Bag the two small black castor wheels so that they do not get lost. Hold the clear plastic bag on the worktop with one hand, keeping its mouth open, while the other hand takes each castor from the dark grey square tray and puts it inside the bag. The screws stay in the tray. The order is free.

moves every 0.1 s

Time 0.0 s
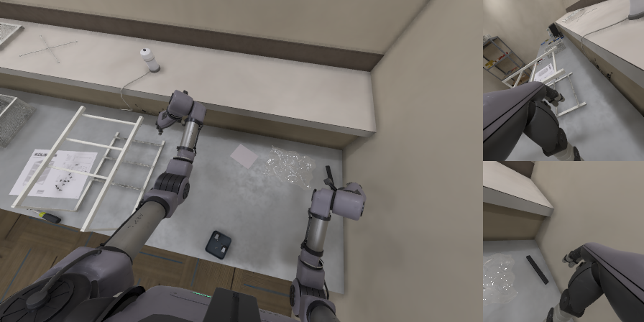C570 R599669276503600507591495541096t515488623i526605624m505606625r484606622l460602603e549653192 L416669357502600507600499498096t515512623i526395624m505394625r484394622l460398603e442630272

hold
R495501503502495500500 L505501499501505501500
R488502508504488499500 L513502498502512502500
R483504509505484499500 L519503496503516502500
R481504511505483500500 L520502496504517502500
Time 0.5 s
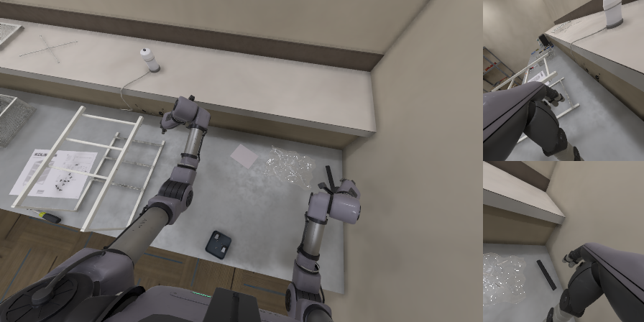C570 R594670280502599512582491557096t515488623i526605624m505606625r484606622l460602603e545653189 L422670356500600510598502480096t515512623i526395624m505394625r484394622l460398603e444635267

R482503511506483500500 L520502496504518502500
R483503511506483499500 L519503497504518502500
R482504511506483499500 L519503497504517503500
R482504511506483500500 L520503497504517502500
R483504511506483500500 L520502497504518502500
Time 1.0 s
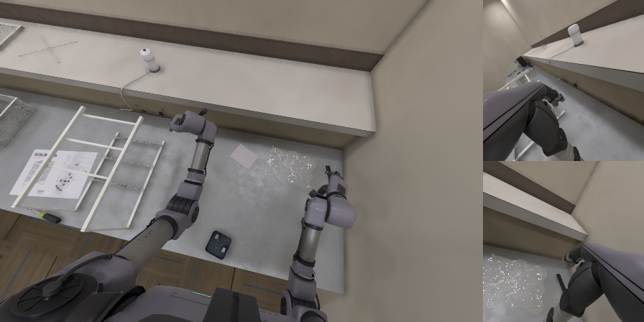C570 R585672286498598522562484577096t515488623i526605624m505606625r484606622l460602603e541653185 L431671355500599516587508451096t515512623i526395624m505394625r484394622l460398603e448642255

R483503511506483499500 L519503496504517502500
R482504511505483499500 L518503497504517502500
R483504511505483500500 L518503497504517502500
R483504512506483500500 L520503497504518502500
R483503511506483500500 L519502497504517502500
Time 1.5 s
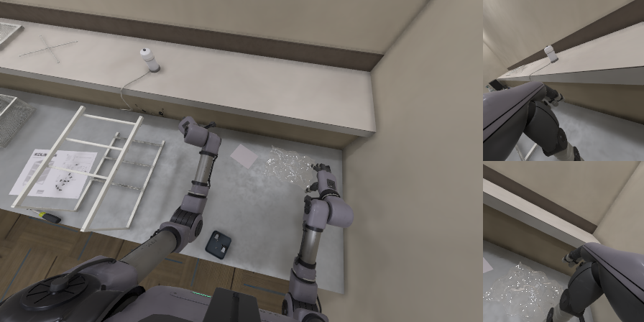C570 R574674293491595531531474591096t515488623i526605624m505606625r484606622l460602603e542653183 L443673353502597523563517424096t515512623i526395624m505394625r484394622l460398603e452646244

R482504512506482500500 L519502497504517502500
R483504512506482500500 L519503496504518502500
R483504511505483500500 L519503497504518502500
R483503511505483500500 L518503497503517502500
R483503512506483500500 L519502497503517502500
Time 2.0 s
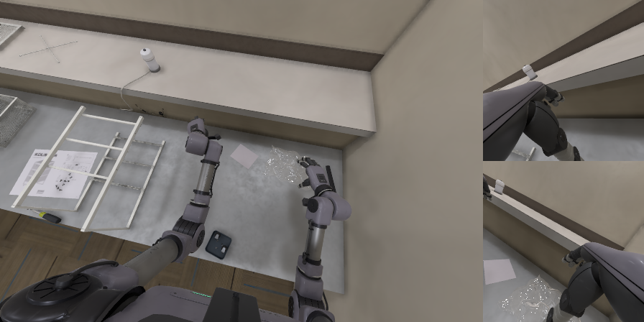C570 R564676300481592535499464593096t515488623i526605624m505606625r484606622l460602603e547653185 L454674352506596528534525409096t515512623i526395624m505394625r484394622l460398603e454649237

R483504512505483500500 L520503497504517502500
R483505512505482500500 L519503497504518502500
R483504513505482500500 L518502497504518502500
R483503512505483499500 L518502497504517501500
R483504512505483500500 L519503497503518501500
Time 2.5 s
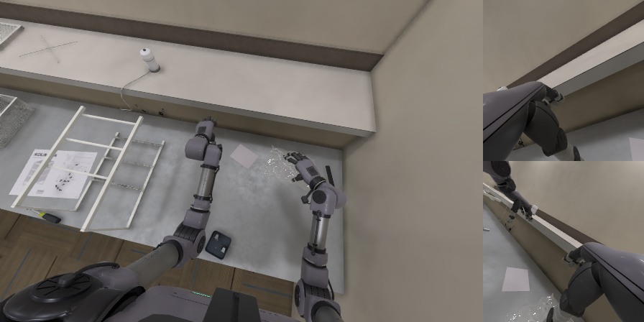C570 R555678306471589536472456585096t515488623i526605624m505606625r484606622l460602603e553653192 L464675350512594532504532405096t515512623i526395624m505394625r484394622l460398603e454650232

R483504512505483500500 L518503497503518502500
R484503513506482500500 L519502498503517502500
R483503512506482500500 L519503497503518502500
R483504512505482499500 L519503497504518502500
R483504512505483499500 L518502497503518502500
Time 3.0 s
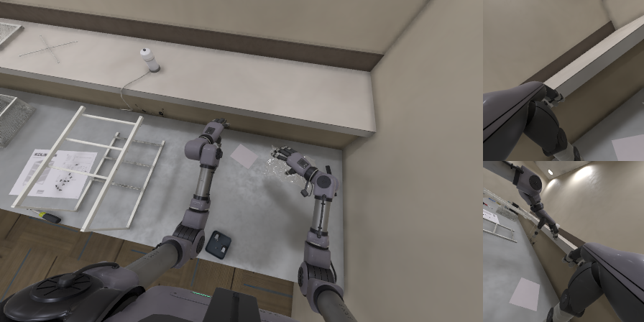C570 R543680313460585533443448564096t515488623i526605624m505606625r484606622l460602603e557652205 L475676349519592534468538413096t515512623i526395624m505394625r484394622l460398603e454650232

R483503513505483500500 L518502498503518502500
R483503513505483500500 L518503498503518501500
R483503513505483499500 L518503497503517501500
R487502509503487499500 L513501498502513501500
R495500504501495500500 L506501500
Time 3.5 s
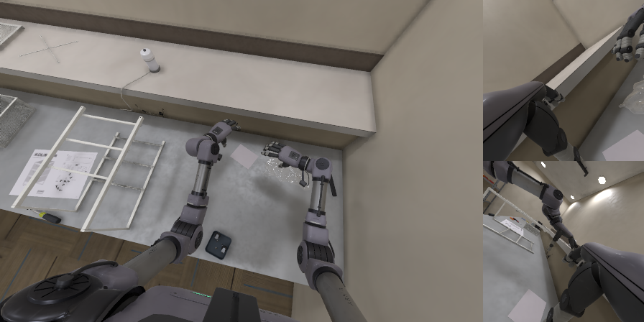C570 R535681319452583528428444541096t515488623i526605624m505606625r484606622l460602603e556648220 L484677348525591533444541428096t515512623i526395624m505394625r484394622l460398603e452649236

hold
hold
L499500500500500500500
hold
hold
B500503496
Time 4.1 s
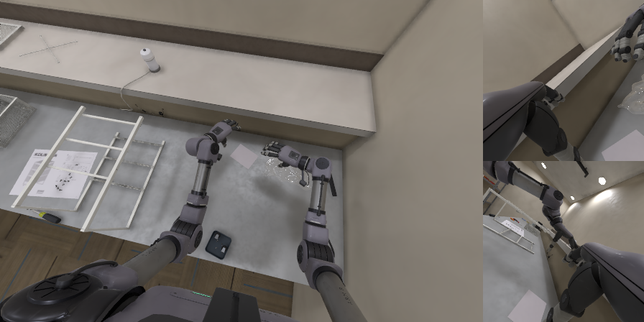C570 R535681319452583528428444542096t515488623i526605624m505606625r484606622l460602603e556647221 L484677348525591532444541428096t515512623i526395624m505394625r484394622l460398603e452649236

B500507489
B501511482
B501515475
B502520469
B502524462
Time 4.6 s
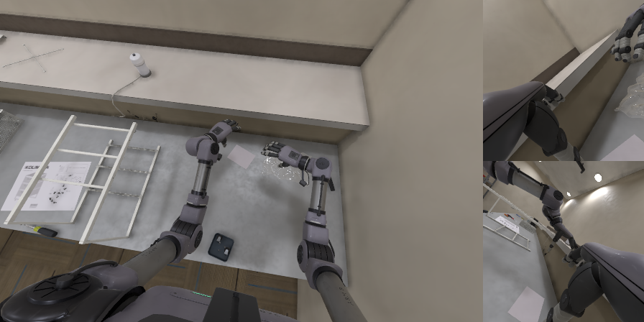C569 R541685322452583529429444543096t515488623i526605624m505606625r484606622l460602603e559651223 L491682352526591532442541429096t515512623i526395624m505394625r484394622l460398603e455653241

B502528457
B503532450
B504535444
B504537440
B505541435
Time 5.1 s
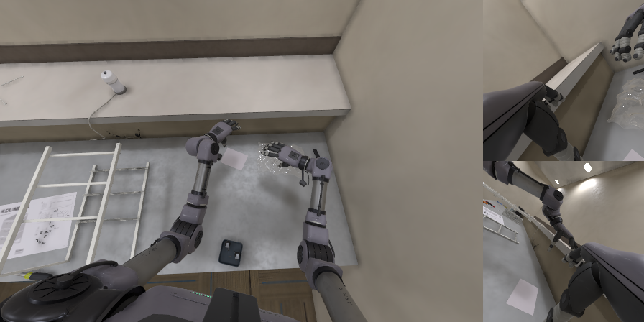C569 R536685325452583529429444543096t515488623i526605624m505606625r484606622l460602603e555651226 L486681355526591532442541429096t515512623i526395624m505394625r484394622l460398603e451652244

B505544430
B505545428
B506549423
B506549422
B506550419
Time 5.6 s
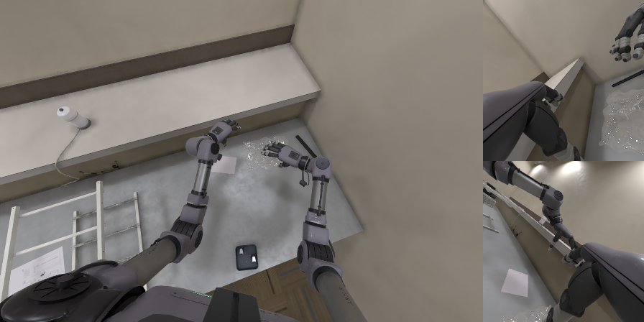C569 R540682319453583530430444544096t515488623i526605624m505606625r484606622l460602603e558648220 L491678349526591531441541430096t515512623i526395624m505394625r484394622l460398603e454650239

B507551418
B507552418
B506552418
B506552417
B507551418
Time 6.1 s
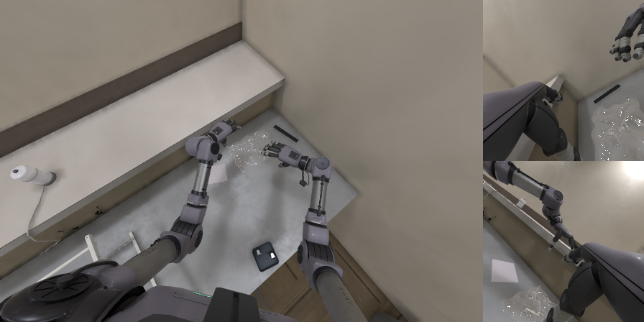C569 R536679323452583528429444542096t515488623i526605624m505606625r484606622l460602603e555645224 L485676353525591532443541428096t515512623i526395624m505394625r484394622l460398603e451647243

B507550420
B506550421
B505547426
B505544429
B505541434
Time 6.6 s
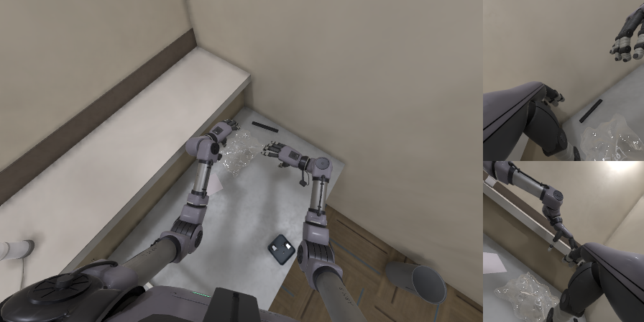C569 R542681318453583530430444544096t515488623i526605624m505606625r484606622l460602603e561647219 L493678348526591531441541430096t515512623i526395624m505394625r484394622l460398603e456649238

B505540437
B504537442
B503533447
B503529453
B502526458
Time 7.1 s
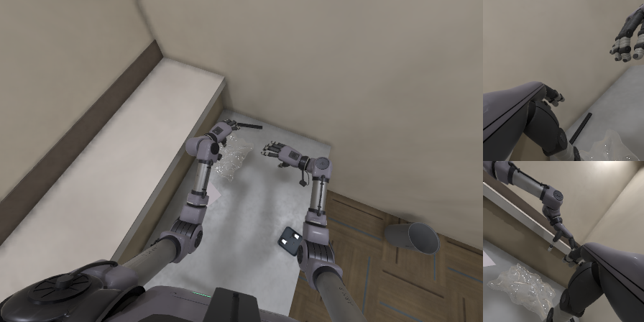C569 R543681324452583529429444544096t515488623i526605624m505606625r484606622l460602603e562647225 L494677354526591531442541429096t515512623i526395624m505394625r484394622l460398603e458648243

B502522465
B501518472
B501514478
B501509485
B500505492
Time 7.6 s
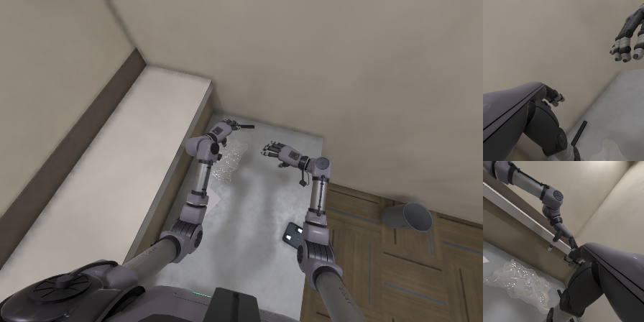C569 R538685323452583528429444542096t515488623i526605624m505606625r484606622l460602603e558651225 L487681353525591532443541429096t515512623i526395624m505394625r484394622l460398603e454653241

R501500500
hold
hold
hold
hold
hold
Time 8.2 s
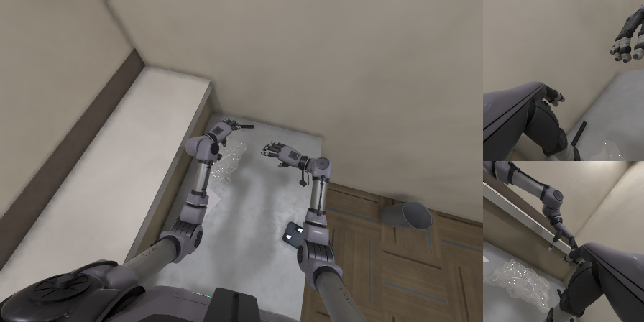C569 R538685323452583528428444542096t515488623i526605624m505606625r484606622l460602603e558651225 L487681352525591532444541428096t515512623i526395624m505394625r484394622l460398603e454653241

R500503500e500503500 L500503500e500503500
R500509500e500509500 L500509500e500509500
R500516500e500516500 L500516500e500516500
R500522500e500520500 L500522500e500520500
R500525500e500520501 L500525500e499521500
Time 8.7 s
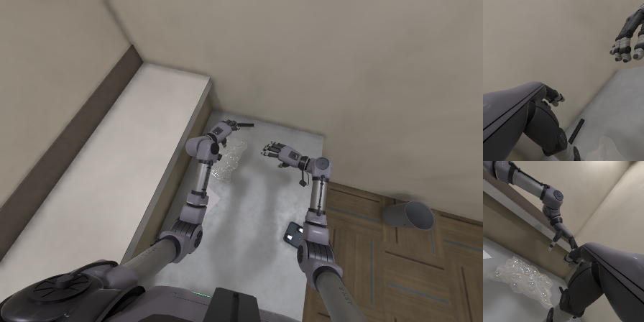C568 R537683325452583529429444543096t515488623i526605624m505606625r484606622l460602603e557649226 L487680354526591532443541429096t515512623i526395624m505394625r484394622l460398603e452650243

R500525500e500520500 L500525500e499521500
R500521500e500520500 L500521500e500520500
R500520500e500520500 L500520500e500520500
R500518500e500520500 L500518500e500520500
R500518500e500520500 L500518500e500520500
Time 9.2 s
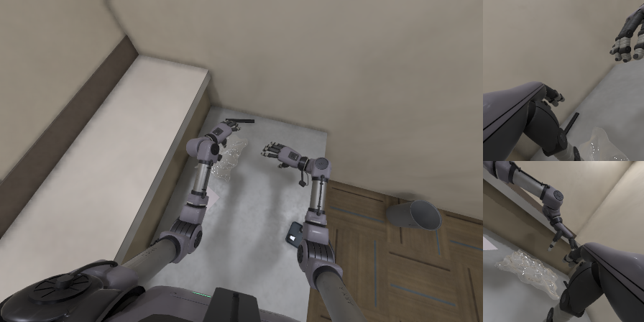C568 R540680324452583528428444542096t515488623i526605624m505606625r484606622l460602603e562644227 L490676353525591532444541428096t515512623i526395624m505394625r484394622l460398603e457646242

R500520500e500520500 L500520500e500520500
R500521500e500521500 L500521500e500521500
R500520500e500521500 L500520500e500521500
R500520500e500521500 L500520500e500521500
R500520500e500520500 L500520500e500520500
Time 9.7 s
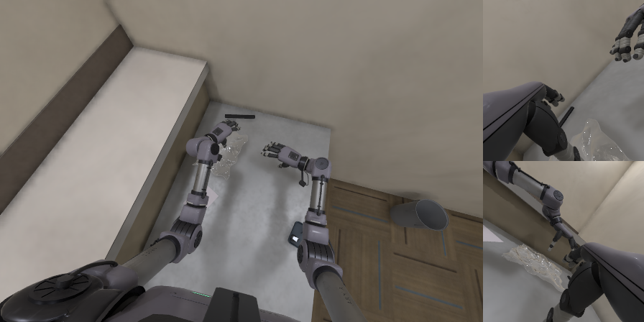C569 R537684323452583529429444543096t515488623i526605624m505606625r484606622l460602603e557648225 L487680352526591532443541429096t515512623i526395624m505394625r484394622l460398603e453650241

R500520500e500520500 L500519500e500520500
R500515500e500520499 L500514500e501519500
R500508500e500515499 L500508500e501514500
hold
hold
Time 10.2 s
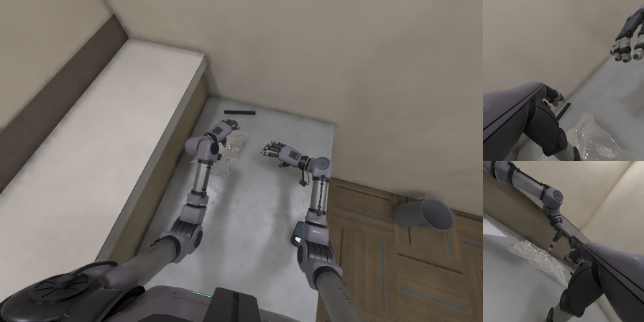C569 R536684324452583528428444542096t515488623i526605624m505606625r484606622l460602603e557650226 L485680353525591532444541428096t515512623i526395624m505394625r484394622l460398603e452652241

hold
hold
hold
Lr500501500
Lr502518501l501505503
Lr504548490l507532506
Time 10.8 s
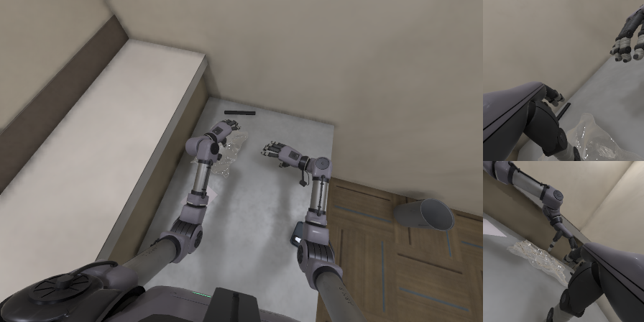C569 R536684324452583528428444542096t515488623i526605624m505606625r484606622l460602603e557650226 L485680353525591532444541428096t515512623i526395624m505394625r485406623l461402605e452652241

Lr505561461l512559488
Lr503542450l511554461
Lr501516463l505528452
Lr500502481l500505470
Lr500500492l500500491
